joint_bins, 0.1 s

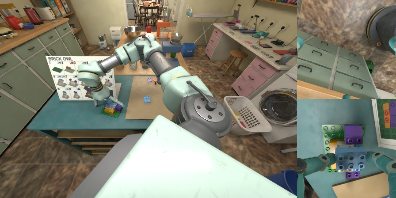R joints 95 39 -108 103 -122 94 -43, 500 -219 937, 3 -8 -100, -19 -98 8, 102, tips 0 -26 144, 29 24 149, -98 57 126. L joints 104 80 -85 117 -128 133 -100, 358 429 1095, 0 0 -100, 0 -100 0, 142, tips 0 82 147, 71 -41 147, -71 -41 147. Torso joints 406. Base. Head -54 50. Camera 71 -61 1436, 38 -52 -77, -81 -59 0

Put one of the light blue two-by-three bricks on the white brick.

128 129 128 129 128 128 128 156 128 128 128 128 128 128 128 128 128 128 128 128 128 128 128 128 255 128 128 128 128 128 128 128 128 128 128 128 128 128 128 128
